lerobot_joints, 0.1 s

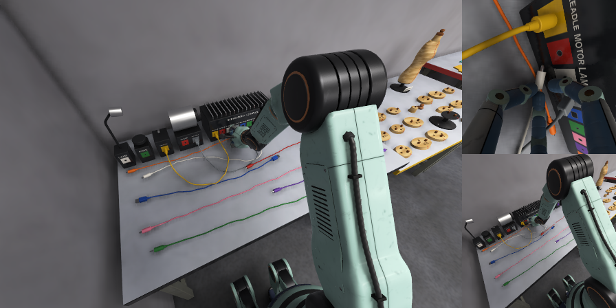R joints 8 27 111 -30 -21 71, 620 -56 20, 76 5 -65, 47 -73 50, 10, tips 0 -11 147, 20 11 147, -4 2 144. Torso joints 165. Base. Camera 53 181 593, 62 -24 -75, -36 -93 0
{"j1.pos": 8.5, "j2.pos": 27.5, "j3.pos": 110.6, "j4.pos": -30.1, "j5.pos": -20.7, "j6.pos": 71.0, "grip.pos": 7, "thumb_x.pos": 0.0, "thumb_y.pos": -11.0, "thumb_z.pos": 147.5, "index_x.pos": 20.0, "index_y.pos": 11.3, "index_z.pos": 146.5, "middle_x.pos": -4.1, "middle_y.pos": 2.0, "middle_z.pos": 144.2, "t1.pos": 164.8, "forward.pos": 0.0, "left.pos": 0.0, "turn_left.pos": 0.0}

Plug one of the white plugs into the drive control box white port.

{"j1.pos": 7.7, "j2.pos": 26.5, "j3.pos": 112.0, "j4.pos": -23.7, "j5.pos": -21.5, "j6.pos": 64.9, "grip.pos": 6, "thumb_x.pos": 0.0, "thumb_y.pos": -9.8, "thumb_z.pos": 147.0, "index_x.pos": 19.9, "index_y.pos": 11.1, "index_z.pos": 146.5, "middle_x.pos": -3.6, "middle_y.pos": 0.5, "middle_z.pos": 143.5, "t1.pos": 164.8, "forward.pos": 0.0, "left.pos": 0.0, "turn_left.pos": 0.0}
